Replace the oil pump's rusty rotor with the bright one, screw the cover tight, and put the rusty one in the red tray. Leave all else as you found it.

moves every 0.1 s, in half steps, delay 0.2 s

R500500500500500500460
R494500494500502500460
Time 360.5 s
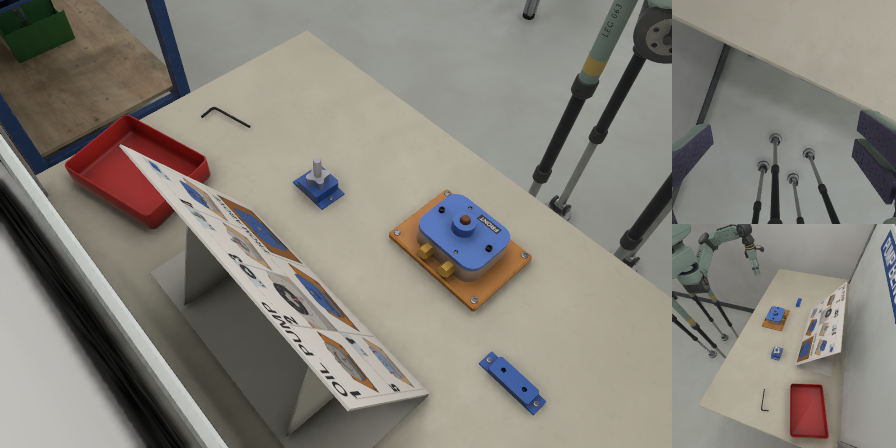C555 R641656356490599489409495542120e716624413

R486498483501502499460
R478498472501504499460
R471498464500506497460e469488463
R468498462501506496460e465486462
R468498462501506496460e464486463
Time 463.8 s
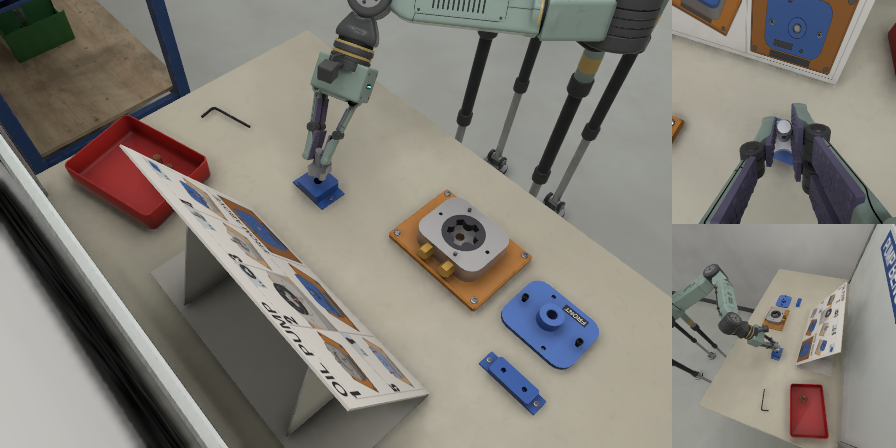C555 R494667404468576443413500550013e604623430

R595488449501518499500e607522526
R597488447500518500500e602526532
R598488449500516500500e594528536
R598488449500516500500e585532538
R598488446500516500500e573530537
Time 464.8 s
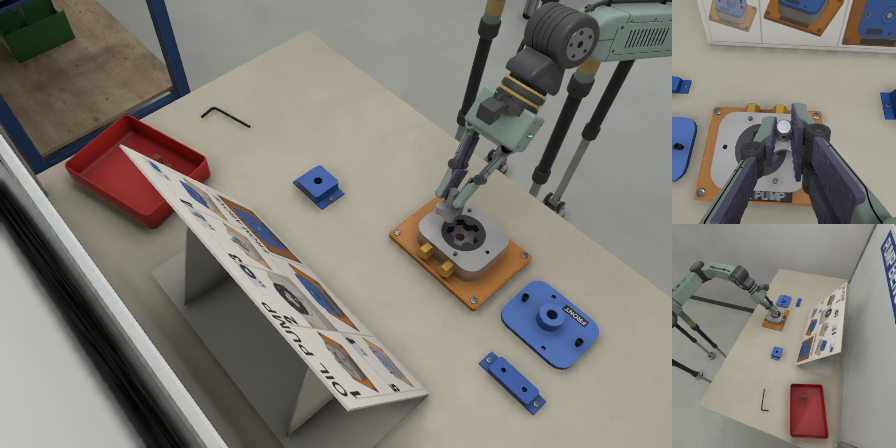C555 R546661376451575456433499574013e652638447

R500526500
R499516501
R499508501
hold
hold
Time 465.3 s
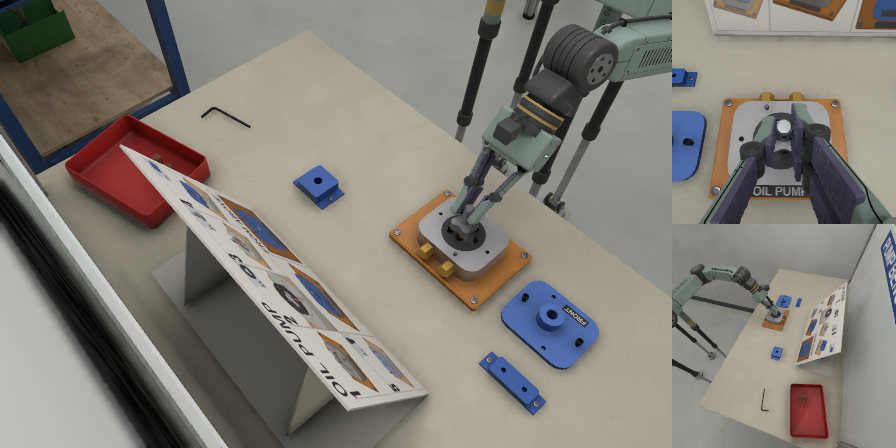C555 R548667374451576457434500575013e653641447

hold
R501500501
R501504501499500501500
R501508499
R501508499
R501508501
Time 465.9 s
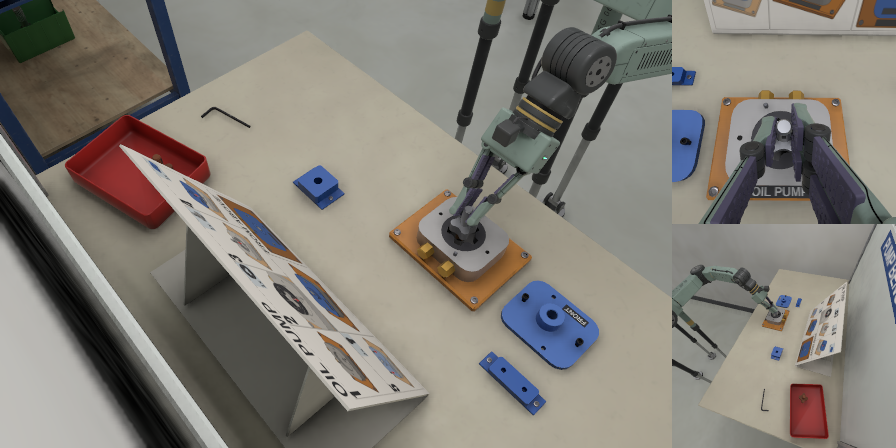C555 R548668374450575456434500575013e653642447

R501508501
R500508500
R500510500
R500510500
R500508500
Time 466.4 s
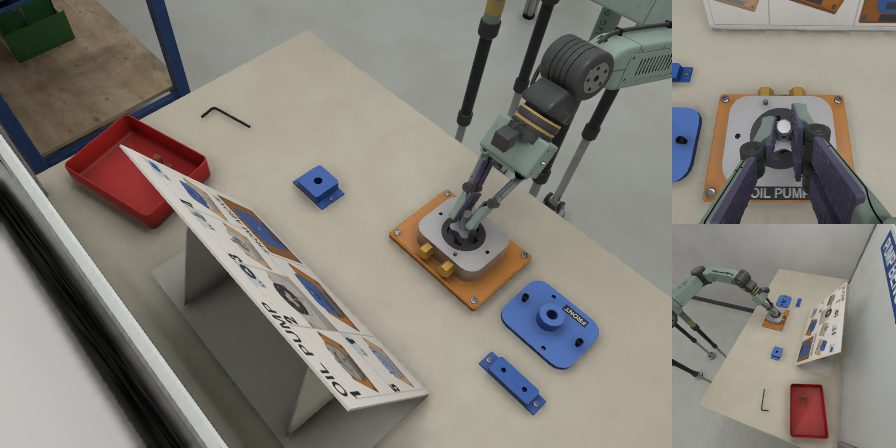C555 R548670374450575456434500575013e654643448

R501508501
R501508501
R501506501
hold
hold
